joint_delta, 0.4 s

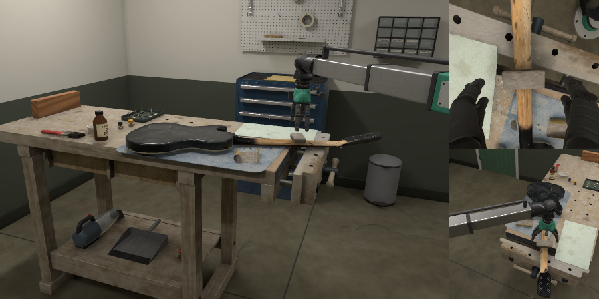R joints 93 212 271 0 -90 -157, -6 -961 105, 0 0 -100, 45 90 0, 126, tips 18 -74 147, 18 74 147, -18 74 147, -18 -74 147. Torso joints 921. Camera 913 279 508, -40 -86 -33, -91 42 1

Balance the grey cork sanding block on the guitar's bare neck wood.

Rt500499500i500500500m500500500r500500500 T522
